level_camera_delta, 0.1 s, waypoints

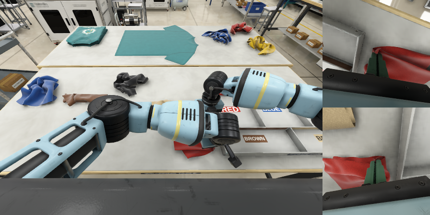R 200 513 319, 0 98 -17, 99 2 11, 2. L 212 513 202, 17 97 16, -98 19 -10, 2. Base. Head 0 52. Camera 1358, 0 79 62, 100 0 0

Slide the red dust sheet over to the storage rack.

R500501501500501500514 L500499501500501501514 B500500500 E496497
